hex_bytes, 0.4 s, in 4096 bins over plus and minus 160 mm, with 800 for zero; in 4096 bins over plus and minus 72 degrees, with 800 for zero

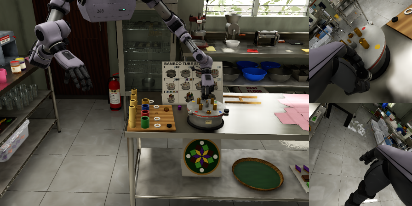R -308 393 1014, 0 100 0, 89 0 -45, 96, tips 15 -12 123, 26 105 124, 5 106 125, -16 106 122, -40 102 103. L 316 689 1574, -1 100 2, -2 -2 100, 40, tips 15 -19 125, 23 -74 125, 5 -74 125, -11 -40 66, -27 -38 60. Base. Camera 806, 0 43 90, 100 0 0

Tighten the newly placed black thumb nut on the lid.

8008008008008008000008008008008008008008008008008008008008008008008027FB7FA8027FF4E8947800800800800800800800800800800800800800800800800800800
